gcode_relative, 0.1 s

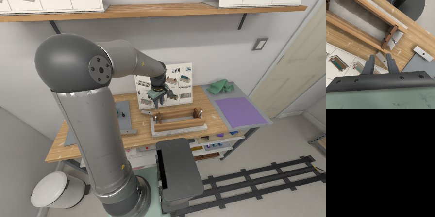R -140 -402 1032, 0 0 -100, 82 57 0, 30. Base. Head -100 48. Camera -81 72 1526, -12 -66 -74, -98 17 0

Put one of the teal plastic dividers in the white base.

G91 G1 X22.7 Y-3.1 Z-0.2 A0.1 B0.3 C3.5 S30.3
